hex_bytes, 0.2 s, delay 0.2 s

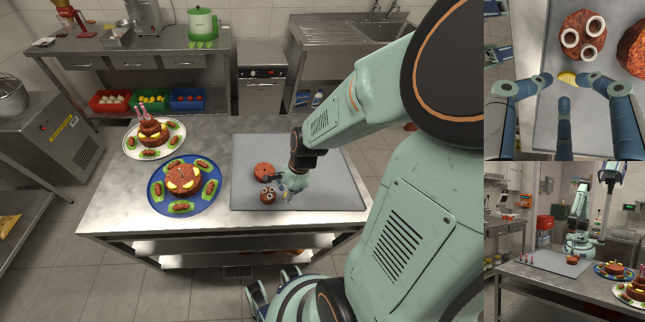R 158 575 318, -1 100 0, 30 0 95, 34, tips 0 -25 146, 21 13 147, -21 12 147. Base. Head -20 52. Camera 1497, 0 78 62, 100 0 0

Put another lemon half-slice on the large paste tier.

7FA8018038037F17FEC2C800800800800800800800800800800800800800800
